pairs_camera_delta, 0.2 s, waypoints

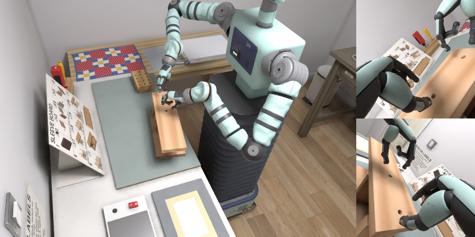R -72 -140 1315, -12 90 41, -45 32 -83, 22, tips 13 15 104, 13 63 105, 5 36 62. L -44 -59 1223, -38 53 76, 91 38 18, 22, tips 13 -15 104, 13 -63 105, 5 -36 62. Base. Camera 1867, 5 -71 -70

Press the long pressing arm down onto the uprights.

R: position x=+0 y=+0 z=+0 grip=-1 thumb thumb_x=+0 thumb_y=+0 thumb_z=+0 index index_x=+0 index_y=+0 index_z=+0 middle middle_x=+0 middle_y=+0 middle_z=+0 | L: grip=-2 thumb thumb_x=+23 thumb_y=-12 thumb_z=-1 index index_x=+0 index_y=-17 index_z=-1 middle middle_x=-1 middle_y=+1 middle_z=+12 | base forward=+0 left=+0 turn_left=+0.0
